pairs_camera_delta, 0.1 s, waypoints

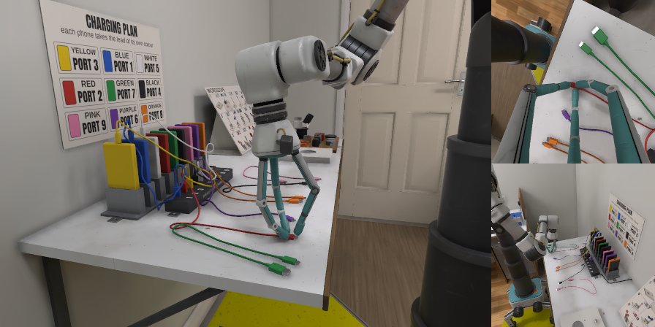R 82 122 594, 19 96 19, -91 10 40, 10, tips 0 -13 200, 11 6 201, -5 8 200. Base. Camera 286, -2 -97 -25

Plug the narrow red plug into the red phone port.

position x=-3 y=-14 z=-3 rotation rx=+0.0 ry=+0.0 rz=+0.1 grip=+4 thumb thumb_x=+0 thumb_y=+0 thumb_z=+0 index index_x=-20 index_y=+2 index_z=-6 middle middle_x=+22 middle_y=-5 middle_z=-9 | base forward=+0 left=+0 turn_left=+0.0
